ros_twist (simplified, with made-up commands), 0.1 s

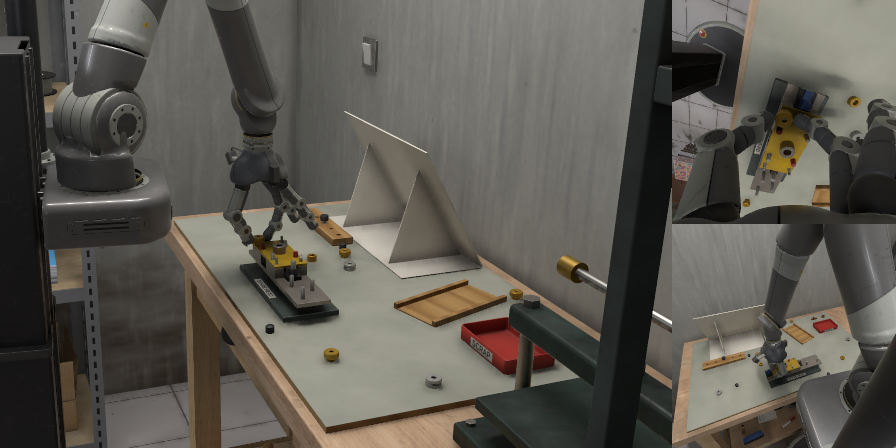R 357 206 106, 0 1 -100, 92 40 0, 26, tips 0 -26 176, 30 113 167, 0 24 178, -30 114 165. Base. Camera 54 -1498 707, 25 91 -32, 97 -25 3

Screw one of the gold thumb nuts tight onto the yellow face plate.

twist: {linear: {x: 0.000, y: 0.000, z: 0.000}, angular: {x: 0.00, y: -0.01, z: 0.18}}
gripper: {position: 0.027}
thumb: {thumb_x: 0.000, thumb_y: 0.000, thumb_z: 0.000}
index: {index_x: 0.000, index_y: 0.026, index_z: -0.022}
middle: {middle_x: 0.000, middle_y: 0.000, middle_z: 0.000}
ring: {ring_x: 0.000, ring_y: 0.018, ring_z: -0.017}
cmd_vel: {linear: {x: 0.000, y: 0.000}, angular: {z: 0.00}}
